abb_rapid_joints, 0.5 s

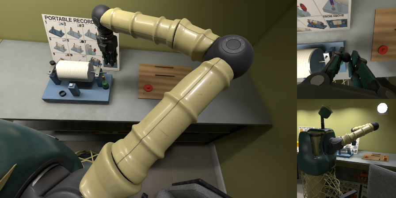R joints 116 33 70 113 -72 -78 -102, 653 -38 192, 1 0 -100, -7 -100 0, 22. Torso joints 633. Base. Camera 156 -325 752, 51 4 -86, 27 -96 11
MoveAbsJ [115.6,33.4,70.2,112.6,-72.4,-77.8,-102.3], vmax, fine, tool0;
g_MoveTo 22.4;
Set_torso [632.7];
Set_base [0.0,0.0,0.0];

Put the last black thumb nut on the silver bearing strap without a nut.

MoveAbsJ [113.9,27.7,73.6,113.2,-72.2,-77.9,-118.9], vmax, fine, tool0;
g_MoveTo 0.0;
Set_torso [631.2];
